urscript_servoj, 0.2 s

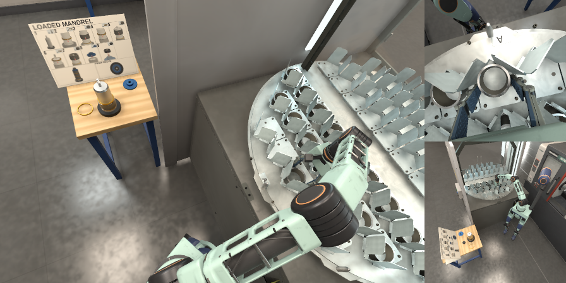R joints 116 51 22 68 -14 72 22, -103 -566 219, 8 13 -99, 89 -46 1, 77. Torso joints 439. Base. Camera 70 -42 1032, 20 -44 -88, -78 -62 14
servoj([2.0300, 0.8852, 0.3799, 1.1866, -0.2510, 1.2616, 0.3855])
rq_move(112)
set_torso([0.439])
set_base([0.000, 0.000, 0.0000])

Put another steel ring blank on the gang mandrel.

servoj([2.0276, 0.8646, 0.3793, 1.1655, -0.2421, 1.3004, 0.3804])
rq_move(133)
